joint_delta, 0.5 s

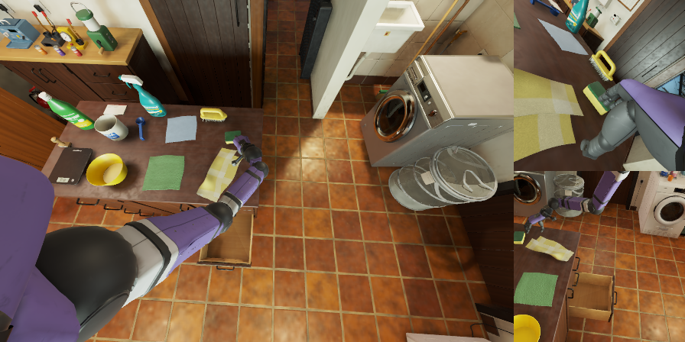R joints -58 14 66 -55 -37 -13, 75 505 642, -8 18 -98, -52 83 19, 80, tips 15 0 122, 21 95 122, 4 95 123, -13 95 120, -28 95 102. Torso joints 589. Base. Camera 197 56 1476, -2 36 -93, 100 6 0

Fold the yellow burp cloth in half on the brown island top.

R512567407418414450501t500500500i500500500m500501500l500500500 B500500500
